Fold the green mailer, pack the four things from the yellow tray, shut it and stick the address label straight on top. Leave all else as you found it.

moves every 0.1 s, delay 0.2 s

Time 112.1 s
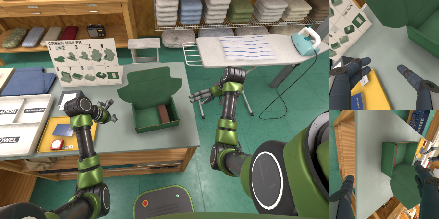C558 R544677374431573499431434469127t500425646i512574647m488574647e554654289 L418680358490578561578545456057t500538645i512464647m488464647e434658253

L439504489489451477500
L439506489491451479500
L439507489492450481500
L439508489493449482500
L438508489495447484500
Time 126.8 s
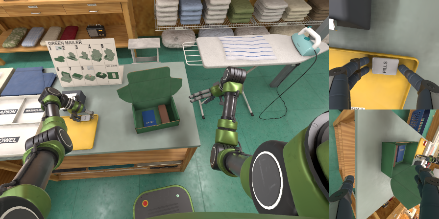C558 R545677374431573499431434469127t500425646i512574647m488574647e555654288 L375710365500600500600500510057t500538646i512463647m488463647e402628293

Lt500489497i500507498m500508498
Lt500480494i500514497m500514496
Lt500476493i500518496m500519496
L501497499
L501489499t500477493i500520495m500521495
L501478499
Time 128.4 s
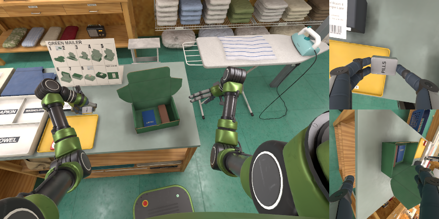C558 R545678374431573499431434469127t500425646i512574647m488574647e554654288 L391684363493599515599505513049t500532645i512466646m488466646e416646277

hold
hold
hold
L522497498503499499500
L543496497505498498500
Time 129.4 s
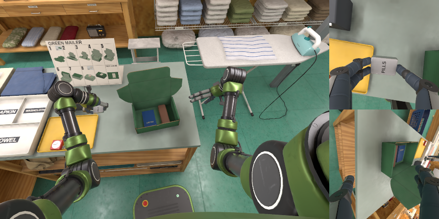C558 R545677374431573499431434469127t500425646i512574647m488574647e555654288 L409682362495598521599502515049t500532645i512466646m488466646e425651270

L568496493503498495500
L568497493502499495500
L568498494501499495500
L567501494500499495500
L566503494499498495500
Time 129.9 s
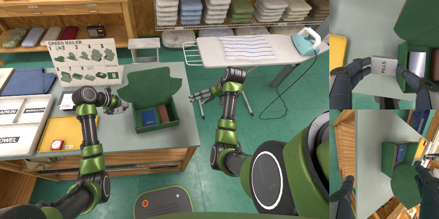C558 R545677374431573499431434469127t500425646i512574647m488574647e554654288 L436680360499597526598496518049t500532645i512466646m488466646e434655262

L566507494497498495500
L563511494494498496500
L552519496489499499500
L539529499485499501500
L523542500483499503500
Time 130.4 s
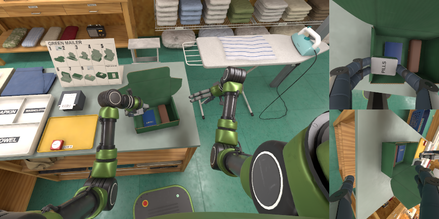C558 R545677374431573499431434469127t500424646i512574647m488574647e554654289 L464682358504597523597491521049t500532645i512466646m488466646e440656259

L511551501484499503500
L503549500489500502500
L500540499
L499529499
L499520498
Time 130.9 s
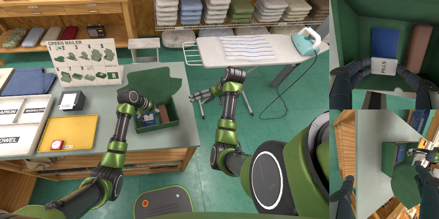C558 R544678374431573499431434469127t500424646i512574647m488574647e554654288 L474699358500600502597499523049t500532645i512466646m488466646e444653267

L499512498
hold
hold
hold
hold
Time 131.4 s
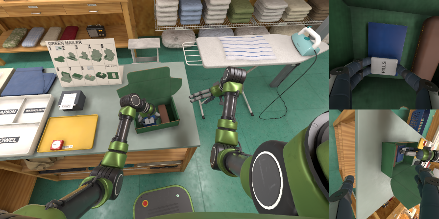C558 R545677374431573499431434469127t500425646i512574647m488574647e554654288 L474707358500600501597499523049t500532645i512466646m488466646e444653268

L500500499
R499499499
R498499499
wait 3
L499500499500500500500t500483496i500515497m500516497
Lt500494499i500505499m500505499
Lt500501500i500499500m500499500
Lt500502500i500498500m500498500
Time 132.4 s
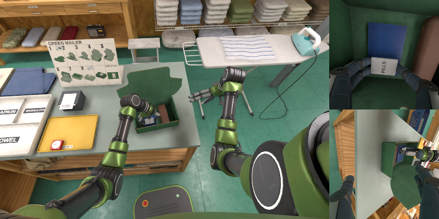C558 R544677374431573499431434469127t500425646i512574647m488574647e554654288 L474707358500600501597500523049t500533645i512466646m488466646e444653268

Lt500503500i500497500m500497500
Lt500503500i500496500m500496500
Lt500503500m500496500
Li500498500m500496500
Lt500502500m500498500
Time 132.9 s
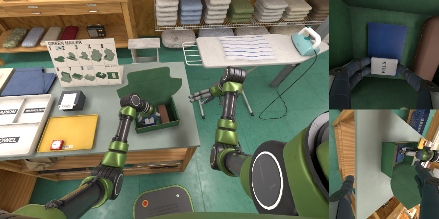C558 R544677374431573499431434469127t500424646i512574647m488574647e554654288 L474708358500600501597500523056t500536645i512463646m488464646e444653268

hold
L500495499501500500500
L500475499505500499500t500501500m500501500
L499451498510501497500
L493434495520504495500t500501500
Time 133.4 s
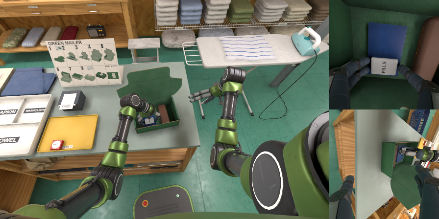C558 R544677374431573499431434469127t500424646i512574647m488574647e554654288 L474707358500600501597500523061t500539645i512461646m488460646e444653268

L485431491528510495500t500501500
L468446486531522500500t500501501
L452464482531533508500
L441481480530539517500
L437490480529541524500
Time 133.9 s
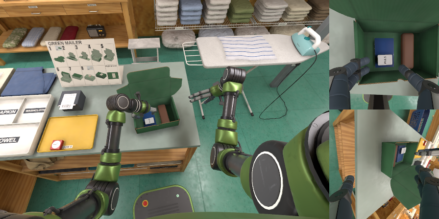C558 R544677374431572499431434469127t500424646i512574647m488574647e554654289 L466683356507593535600492501062t500540645i512461646m488461646e440658254

L437495480527539530500
L438497480525537535500
L439498480522534539500
L439499479519531543500
L439501480513529546500
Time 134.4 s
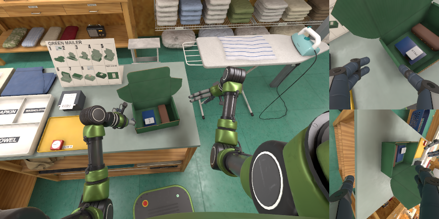C558 R544677374431573499431434469127t500424646i512574647m488574647e554654289 L443679350501577564584533458062t500540646i512461646m488461646e438660242

L439502480508527549500
L438503482500526550500
L437504482493525551500
L437505483484524549500
L438505483477525546500
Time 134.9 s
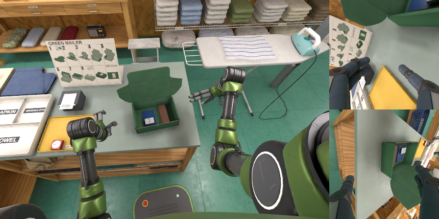C558 R544677374431573499431434469127t500425646i512574647m488574647e554654289 L418679343486562578526578443062t500540646i512461646m488461646e440660231

L438505483471526540500
L438506483466528535500
L438507484462530530500
L438508484460533525500
L437508484460536519500
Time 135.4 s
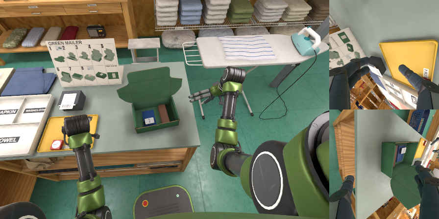C558 R544677374431573499431434469127t500424646i512574647m488574647e554654289 L393682337474573563459550424062t500540646i512461646m488461646e439660235

L436509484461538514500
L434509483463542510500
L432510483466545506500
L431510482470547502500
L433510483474546499500
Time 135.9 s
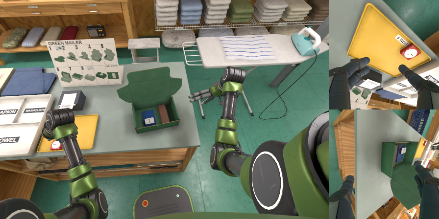C558 R544677374431573499431434469127t500425646i512574647m488574647e554654289 L368686330480593531415500447062t500540646i512461646m488461646e432659248

L451507486482534498500
L472503491
L489500496496508500500
hold
L500499499
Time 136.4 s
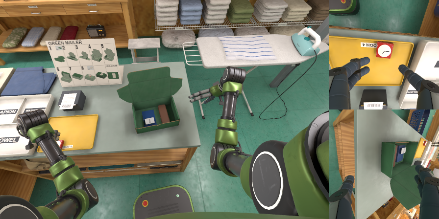C558 R544677374431573500431434469127t500425646i512574647m488574647e555654288 L348689325492599510400492495062t500540646i512461646m488461646e423656255

hold
hold
hold
L500501500
hold
hold
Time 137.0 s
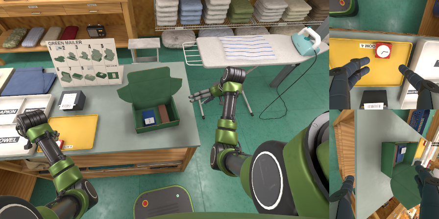C558 R544677374431573499431434469127t500425646i512574647m488574647e554654289 L347689325492599509400492496062t500540646i512461646m488461646e422656255

hold
L500518498497502498500t500504500i500495500m500496500
L500535498494504495500t500505500i500494500m500494500
L499547498492504494500t500505500
L499546499493502494500
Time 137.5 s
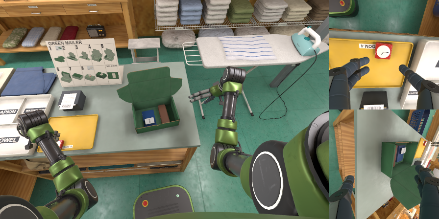C558 R544677374431573500431434469127t500425646i512574647m488574647e554654289 L347692325493599508400493497065t500542646i512459646m488460646e422656255

L499539499495501496500
L500529499
L500517499
hold
hold
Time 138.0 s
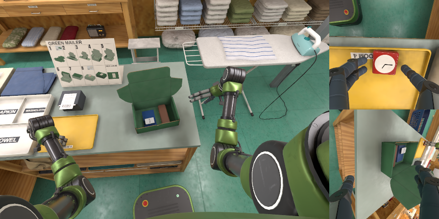C558 R544677374431573499431434469127t500424646i512574647m488574647e555654288 L347709324500600499400500500073t500546646i512456646m488456646e420655257

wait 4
R501499499
hold
hold
R501500499 Lt500492500i500509500m500509500
Lt500488500i500512500m500512500
Lt500488500i500512500m500512500
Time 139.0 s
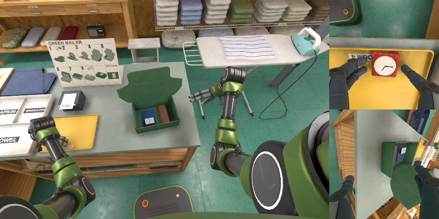C558 R544677374431573499431434469127t500425646i512574647m488574647e555654289 L347710325499600500400499500072t500546646i512456646m488456646e420655257

Lt500488500i500512500m500512500
Lt500498499i500501500m500501500
Lt500490498i500507499m500507499
L500499499t500480494i500514497m500514497
Lt500476493i500518496m500518496
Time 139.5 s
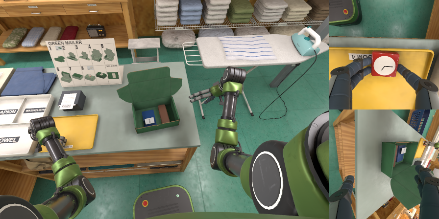C558 R545678374431573500431434469127t500425646i512574647m488574647e555654289 L347710325499600500400499500052t500535646i512466647m488466647e420655257

L500493499
L500484499t500477493i500521495m500521495
L502470499502500501500
L504456499504500503500
L512449502506499505500
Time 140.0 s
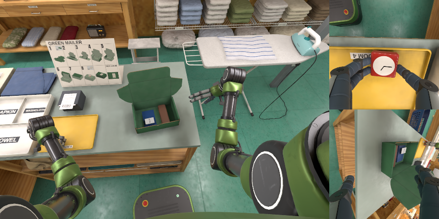C558 R545678374431573499431434469127t500425646i512574647m488574647e555654288 L347707325499600500400499500049t500533645i512466646m488466647e420655257

L524450507507499506500
L537456513508498506500
L546462517508498506500
L542472515507498504500
L527483509
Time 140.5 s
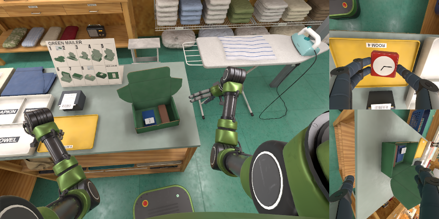C558 R545678374431573499431434469127t500425646i512574647m488574647e555654289 L355689328492599509400492498049t500533645i512467646m488467647e424656255

hold
hold
hold
hold
L521498507502499499500
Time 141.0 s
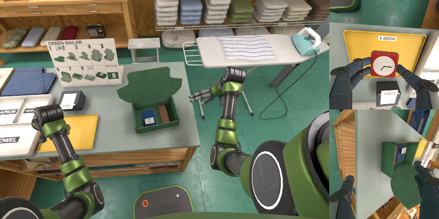C558 R545678374431573499431434469127t500425646i512574647m488574647e554654289 L363683331489598514401489496049t500533645i512467646m488467647e428657253

L541496514504498499500
L558494520505497499500
L563494522505497498500
L564494524505497498500
L564495524505497497500
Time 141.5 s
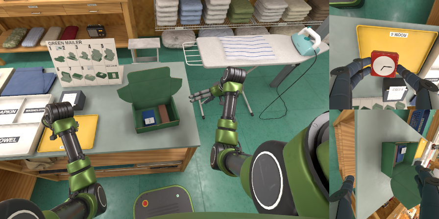C558 R545678374431573499431434469127t500424646i512574647m488574647e554654289 L378682337490598518401491493049t500533645i512467646m488467647e432658252

L564495524505497497500
L564495524505497496500
L564496524504498496500
L564496524504498495500
L564497525503498495500
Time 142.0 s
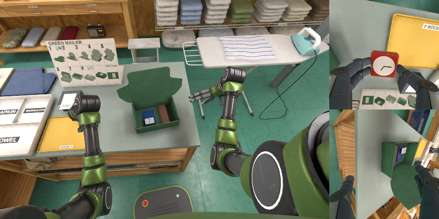C558 R545678374431573499431434469127t500425646i512574647m488574647e554654289 L402680346492597524401494489049t500533645i512467646m488467647e436658254

L563497525503497494500
L563499525503497494500
L563500525503497494500
L564501525502498494500
L565502524502498494500
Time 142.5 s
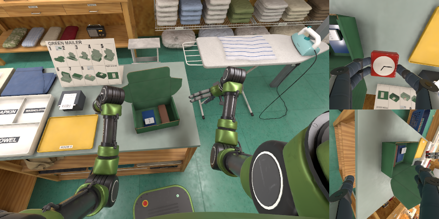C558 R544678374431573499431434469127t500425646i512574647m488574647e554654288 L428680357497596528401502485049t500533645i512467646m488467647e441656262

L564503524502498494500
L563504524501498494500
L562507524498498495500
L560512523495498496500
L547520518489498499500
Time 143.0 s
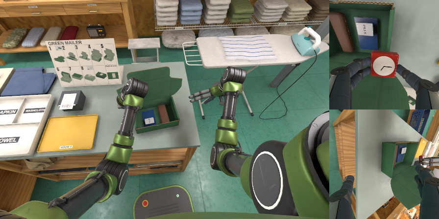C558 R544678374431573499431434469127t500425646i512574647m488574647e554654288 L455681367503595530402509482049t500533645i512467646m488467647e448651272

L530529512483499501500
L514539507479499503500
L505545503479500503500
L501544500485500503500
L499538498
